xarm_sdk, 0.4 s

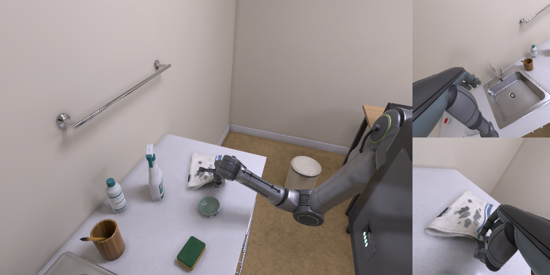R 564 -421 34, 14 1 -99, 29 -96 3, 0, tips 21 42 128, 23 60 129, 7 53 75, -12 51 66, -26 50 61. L 443 407 611, 0 0 -100, -100 0 0, 114, tips 18 13 147, 25 -124 148, 5 -124 149, -15 -125 145, -33 -123 122. Camera 334 266 822, 30 -75 -59, -93 -37 -1
right.set_servo_cartesian([563.8, -421.1, 34.0, 178.0, -8.0, 17.0])
right.set_gripper_position(0)
right.move_thumb(20.6, 42.4, 128.1)
right.move_index(22.8, 60.3, 128.6)
right.move_middle(7.3, 53.2, 74.8)
right.move_ring(-11.9, 51.5, 66.4)
right.move_little(-26.2, 49.6, 60.6)
left.set_servo_cartesian([443.0, 407.2, 611.3, 179.9, 0.0, -90.0])
left.set_gripper_position(850)
left.move_thumb(17.9, 12.6, 147.0)
left.move_index(25.1, -124.1, 148.4)
left.move_middle(4.8, -124.5, 149.1)
left.move_ring(-14.9, -125.1, 144.7)
left.move_little(-33.4, -123.0, 122.4)

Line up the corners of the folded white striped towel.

right.set_servo_cartesian([563.9, -424.0, 41.3, 178.3, -8.3, 17.0])
right.move_thumb(21.4, 52.0, 123.3)
right.move_index(23.8, 52.5, 124.4)
right.move_middle(7.2, 53.3, 74.9)
right.move_ring(-12.4, 51.0, 66.9)
right.move_little(-25.4, 48.7, 61.3)
left.set_servo_cartesian([443.0, 407.4, 611.2, 179.9, 0.1, -90.0])
